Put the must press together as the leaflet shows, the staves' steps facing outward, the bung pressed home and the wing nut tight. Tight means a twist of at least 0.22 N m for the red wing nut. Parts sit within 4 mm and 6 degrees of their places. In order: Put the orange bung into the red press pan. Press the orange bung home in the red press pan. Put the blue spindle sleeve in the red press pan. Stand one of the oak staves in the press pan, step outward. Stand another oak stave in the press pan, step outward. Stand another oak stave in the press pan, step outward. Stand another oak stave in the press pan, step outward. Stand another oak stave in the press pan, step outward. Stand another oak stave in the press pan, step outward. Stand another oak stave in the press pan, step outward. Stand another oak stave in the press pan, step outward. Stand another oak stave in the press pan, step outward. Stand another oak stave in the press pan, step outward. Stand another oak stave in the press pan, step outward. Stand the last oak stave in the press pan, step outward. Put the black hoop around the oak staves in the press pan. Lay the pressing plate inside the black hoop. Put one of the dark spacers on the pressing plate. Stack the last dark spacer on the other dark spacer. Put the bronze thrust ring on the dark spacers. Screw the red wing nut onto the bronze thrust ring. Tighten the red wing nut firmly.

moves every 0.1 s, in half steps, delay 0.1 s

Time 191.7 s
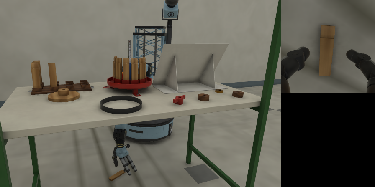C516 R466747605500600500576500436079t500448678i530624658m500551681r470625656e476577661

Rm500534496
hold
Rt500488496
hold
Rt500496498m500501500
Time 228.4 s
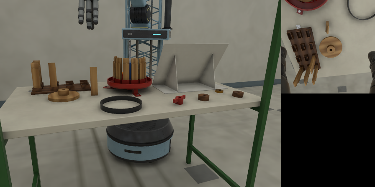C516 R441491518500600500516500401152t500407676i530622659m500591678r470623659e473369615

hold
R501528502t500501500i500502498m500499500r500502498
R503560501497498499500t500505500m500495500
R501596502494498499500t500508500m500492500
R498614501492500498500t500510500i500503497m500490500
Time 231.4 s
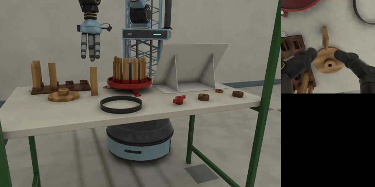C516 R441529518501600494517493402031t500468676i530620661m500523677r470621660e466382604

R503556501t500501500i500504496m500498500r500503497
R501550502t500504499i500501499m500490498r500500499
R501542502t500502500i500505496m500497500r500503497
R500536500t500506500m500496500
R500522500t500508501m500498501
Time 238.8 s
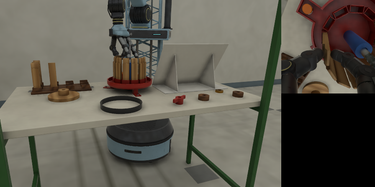C516 R470532566504600497577495436015t500478676i530607671m500517678r470602673e471363626

R493398497t500501500i500511491r500514489
R486378493500502500500i500508493r500510492
R458380480500508500500i500506495r500507494
R428400469502514499500
R396434454502518499500r500501499
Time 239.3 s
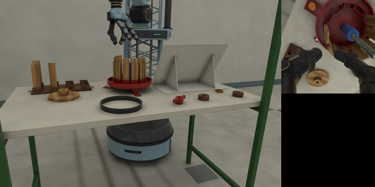C516 R466508564504600496576494435021t500476676i530620661m500521678r470623658e476353643

R379464447502520499500i500504497
R372492444502522499500
R370508444500524500500
R372522444498524501500
R372532447498522501500
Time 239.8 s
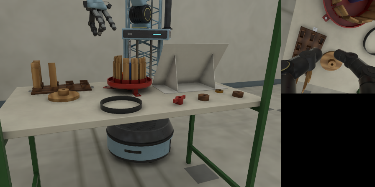C516 R438499551504600496563494423021t500477676i530624657m500521678r470624657e465357638

R377544448498520501500
R379554450498520501500
R384564451498520501500
R387570451498520501500
R391574453497520502500
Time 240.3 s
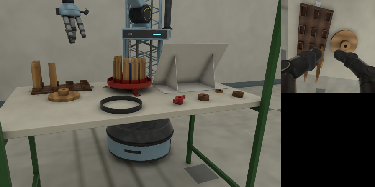C516 R407510538504600495548494413021t500477676i530625657m500521678r470624657e449373623

R402574455497518502500
R428566469497514502500
R455556480
R480532492
hold
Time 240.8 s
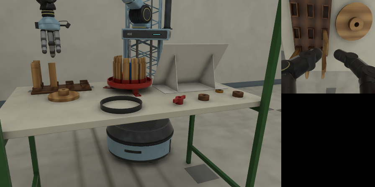C516 R386527529503600494536493407021t500477676i530625657m500521678r470624657e435391612

hold
hold
R502500499500502500500
hold
hold
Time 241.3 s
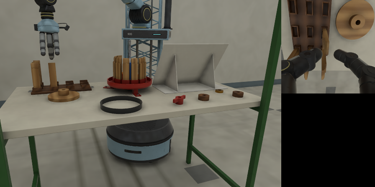C516 R385528529503600493536493407021t500477676i530625657m500521678r470624657e435392612

R497526499
R496550498t500501500m500499500
R496562498t500504500m500496500
R499548498
R501526502t500504500m500496500
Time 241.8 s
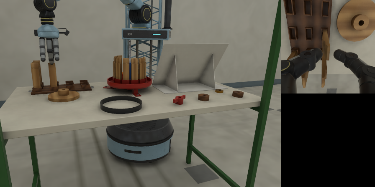C516 R385536528503600494535493407019t500477676i530625657m500520678r470624657e433397609

Rt500504500m500495500
R500500500t500504500
Rt500504500m500495500
Rt500504500m500495500
Rt500501500m500499500
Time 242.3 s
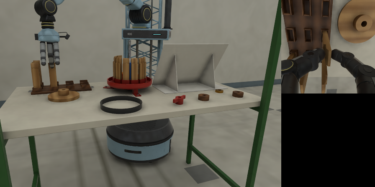C516 R385540528503600494535493407007t500483676i530625657m500514678r470624657e432399608

Rt500503498i500498502m500494497r500499501
Rt500507497i500493506m500488494r500493505
Rt500511495m500483492r500493506
R500494500i500492506r500492506
R500470500i500492506r500492506
R502438499i500492506r500492506
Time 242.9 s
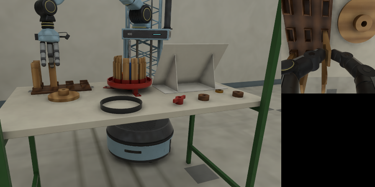C516 R385539528503600494535493407003t500485675i530618662m500512677r470618663e432398608

R511402498i500492505r500492505
R525384498i500492505r500492505
R554386497i500492505r500492505
R583402497i500492505r500492505
R607420497i500492505r500492504
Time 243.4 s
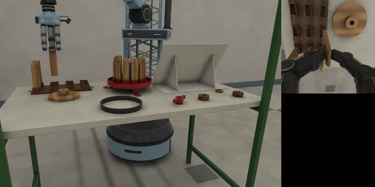C516 R390517528503600493535492407003t500485675i530606670m500512677r470606671e439385615

R615428499
R619436508i500496502r500496502
R619438516r500496502
R622444526
R622446533i500498500
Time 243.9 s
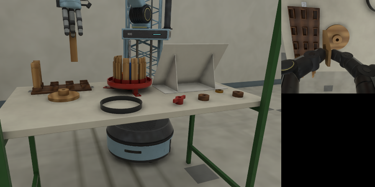C516 R418499529502600493535492407003t500485675i530597676m500512677r470597675e457369623

R618454545
R613460556
R609468571
R605476583
R596486595
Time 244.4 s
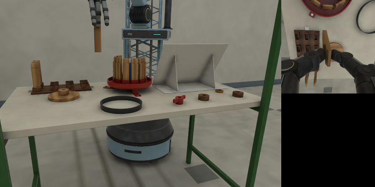C516 R447488541502600493535492407003t500485675i530595676m500512677r470595677e474355638

R587494603
R575504611
R568514614
R559540598
R548566571
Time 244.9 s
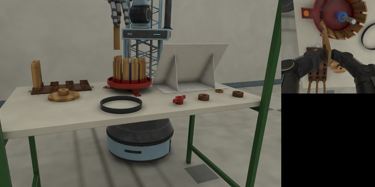C516 R468488568502600492535492407003t500485675i530595676m500512677r470595677e487345660

R535588534
R523594506
R517598486
R511596478
R510582479
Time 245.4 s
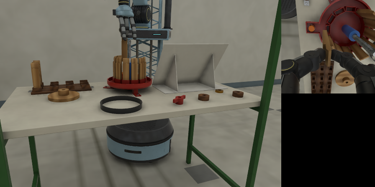C516 R477508576503600494535493407003t500485675i530595676m500512677r470595677e485348651

R508560483
R503532491498500501500
hold
hold
R500498500
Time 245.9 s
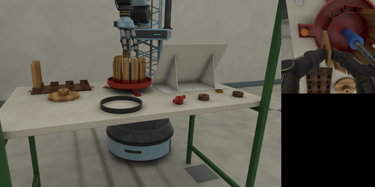C516 R478522572503600494535493407003t500485675i530595676m500512677r470595677e482354637

hold
hold
R500504500
R502510499
R502518499
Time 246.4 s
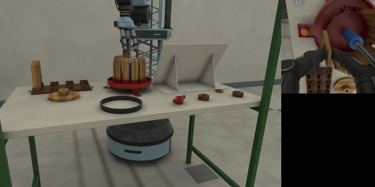C516 R478522572503600493535493407003t500485675i530595676m500512677r470595677e482354637

R500522500
R498528501
R500532500
R500534500
R500534500
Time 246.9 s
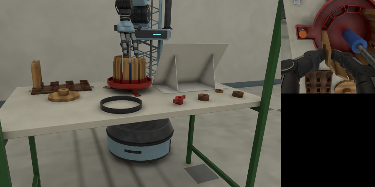C516 R478528572503600493535493407003t500485675i530595676m500512677r470595677e481357631

R500526500
R500516500
hold
hold
Rt500505498m500492497
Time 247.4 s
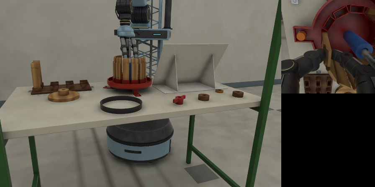C516 R478533572503600493535493407003t500485675i530595676m500512677r470595677e480360626

R500500500t500501500m500499500
Rt500499500m500501500
R500498500t500499500
Rt500499500m500500499
R500496500t500499500m500501500
R500494500t500495500i500502499m500505500r500502499
R500488500t500493500i500514493m500507500r500516491
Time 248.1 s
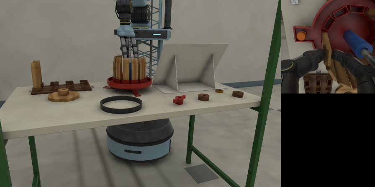C516 R478533572503600493535493407008t500483675i530595676m500514677r470595677e480360627

R500466500i500520489r500520488
R500438500t500497500r500520488
R492404498i500515489m500501501r500515490
R479388495i500511491r500511492
R446402481r500506494
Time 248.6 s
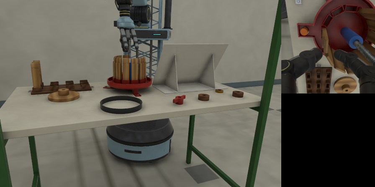C516 R478518572502600493535492407021t500477675i530618663m500521678r470619662e482354637

R412434470i500505496
R384476461t500500501r500503497
R374506460
R371522460r500505496
R371526460r500505496
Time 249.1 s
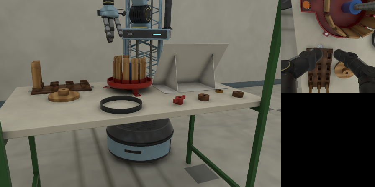C516 R453508564503600494535493407021t500477676i530625657m500521678r470621660e476352643

R371526460
R372526461
R374524460e437546458
R374524460e436548459
R374524460e434552460
